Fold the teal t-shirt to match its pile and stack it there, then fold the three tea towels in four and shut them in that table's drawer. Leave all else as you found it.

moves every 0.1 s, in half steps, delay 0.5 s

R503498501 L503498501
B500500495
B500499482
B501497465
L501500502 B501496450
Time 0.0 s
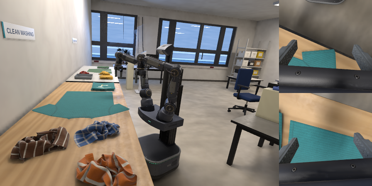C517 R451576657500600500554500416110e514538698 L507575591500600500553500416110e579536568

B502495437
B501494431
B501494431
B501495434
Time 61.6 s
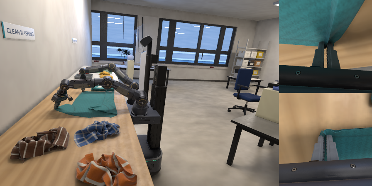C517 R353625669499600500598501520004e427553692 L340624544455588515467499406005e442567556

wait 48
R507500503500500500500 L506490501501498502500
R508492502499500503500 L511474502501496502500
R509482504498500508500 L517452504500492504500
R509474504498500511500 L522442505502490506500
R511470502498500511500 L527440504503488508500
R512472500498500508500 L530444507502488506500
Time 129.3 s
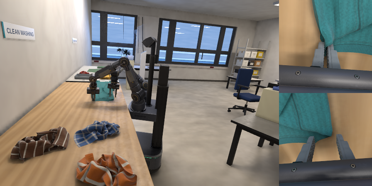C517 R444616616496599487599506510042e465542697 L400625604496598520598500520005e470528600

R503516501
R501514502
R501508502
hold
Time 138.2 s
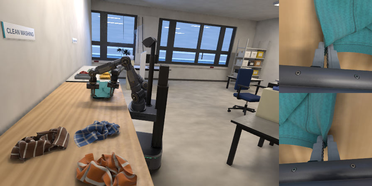C517 R440613618486598485597517520007e466540700 L398613607495599515598502520004e473526601

R495448544495500510500 L494448542490500506500
R495452541495498508500 L495450541490498504500
R493452540495498508500 L494450539490498504500
R493452540495500508500 L494452542490498504500
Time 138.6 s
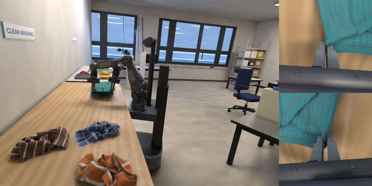C517 R438602626480596481595524519007e472535709 L396601615492599508598506520003e477524605

R495452541495500508500 L493452545490500504500
R495452544495498508500 L491452546489500505500
R494454542495498508500 L492454543489498505500
R492452543495498508500 L493454545489498505500
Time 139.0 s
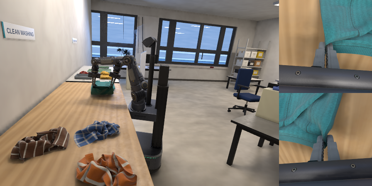C517 R437590635473593477593531519007e482531721 L394589624489599500597511520003e478524611

R492452543494500506500 L493456545490498504500
R491452546494500506500 L494456546490500504500
R493456545495498508500 L494460542490500504500
R497466535 L494468535492498505500
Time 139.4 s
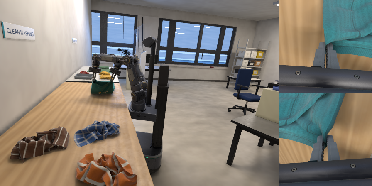C517 R435582643469591473591536519007e489529727 L393581632486599493597515520003e477525617

R499478524498500504500 L496478524495498503500
R499488510 L500488512
hold
R502498499 L502498499
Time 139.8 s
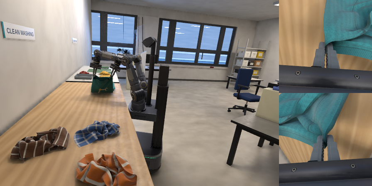C517 R433572652465589470589541518007e498527732 L391572641484598486596519519003e474528625

hold
hold
hold
hold
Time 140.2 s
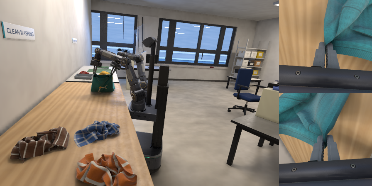C517 R432568657463587468588544517007e504527735 L390568646483597482596521520003e471531630

hold
hold
hold
B500499500
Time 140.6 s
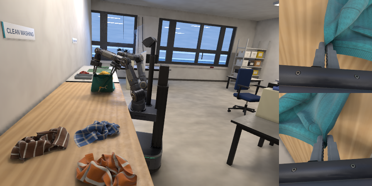C517 R432568657463587468588544517007e504527735 L390568646483597483596521520003e471531630

B502493500
B506483500
B510473500
B513463500
L501498502498500501500 B515455500
L504498502 B518448500
B520441500
B521437500
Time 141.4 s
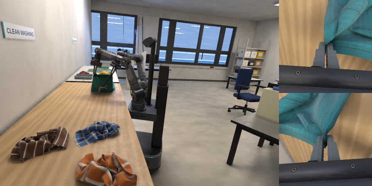C517 R432568659463587468588544518007e503527738 L390568648483597483596521520003e471531633

B522434500
B523433500
B523434501
B523435501
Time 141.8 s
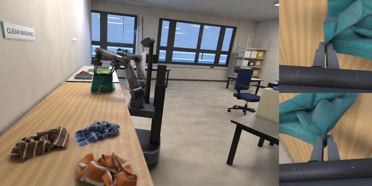C517 R428568678463587468588544518007e500527757 L386568667482597482596521519003e468531652

B521439500
B519443500
B517450500
B513460500
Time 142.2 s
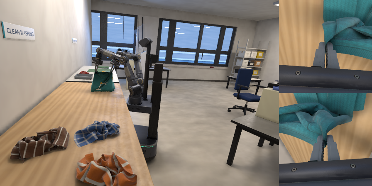C517 R423568706463587468588544517007e495527784 L381568696482597482596521519003e463531679

B510469500
B507479500
B504489500
hold
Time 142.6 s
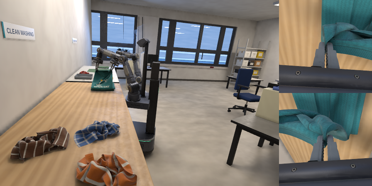C517 R419568733463587468588544518007e490527811 L376568722483597482596521520003e458531706

hold
hold
hold
hold
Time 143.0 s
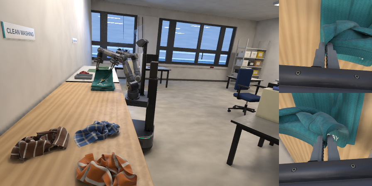C517 R416568748463587468588544518007e488527825 L374568737482597482596521520003e456531720

R502500499
hold
hold
R502500499 L502500499
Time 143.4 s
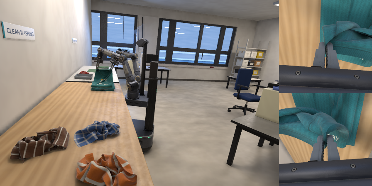C517 R416568748463587468588544518007e487527826 L374568737482597482596521520003e455531721

R499508506497498499500 L499508506497500499500
R496518512494498499500 L496518512494498499500
R493530519491496496500 L491530523490498499500
R494536520490494495500 L490536525487498499500
R492542524488492496500 L489540528486498497500
R491542523488494496500 L490540525486496497500
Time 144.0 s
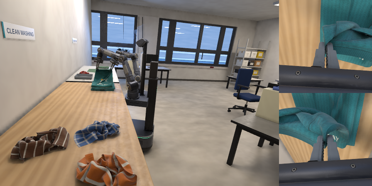C517 R416568748463587468588544518007e487527826 L374568737483597482596521520003e455531721

R493542523488494496500 L490542525487496499500
R495544522488494496500 L491544523487496499500
R497544521488494496500 L492542521487498499500
R494544520490494495500 L492544521489498498500
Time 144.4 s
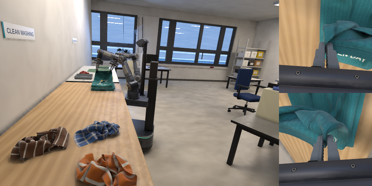C517 R414574751466586462589543518007e489527829 L372574741484596476596521519003e452534727

R495544522490494495500 L493544523490498499500
R495548522490494495500 L492546521490498499500
R496548519490494495500 L493546523490498499500
R496548517490496495500 L493546523492498498500
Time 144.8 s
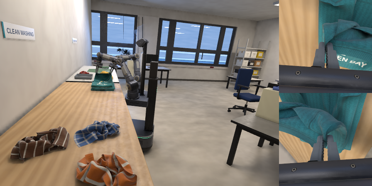C517 R412583756471583453589541518007e491529832 L369583747487593466596521520003e448541734

R495546515491496496500 L495546522492498498500
R497542514491496496500 L496544517492498498500
R498532511491496496500 L499536513493498500500
R498524508 L498526508494498499500
